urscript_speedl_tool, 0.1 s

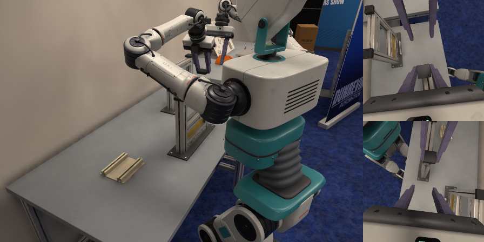R 162 360 1238, -17 93 -32, -88 0 47, 60. L 97 366 1136, 19 91 37, 88 0 -47, 43. Base. Camera 682, -1 49 87, 100 1 0

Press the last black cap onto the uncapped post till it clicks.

speedl(in_tool([0.000, 0.000, 0.000, 0.00, 0.00, 0.00]), a=5) # right
rq_move(136) # right
speedl(in_tool([-0.017, 0.023, 0.063, 0.00, 0.00, 0.00]), a=5) # left
rq_move(188) # left
set_base([0.000, 0.000, 0.00])
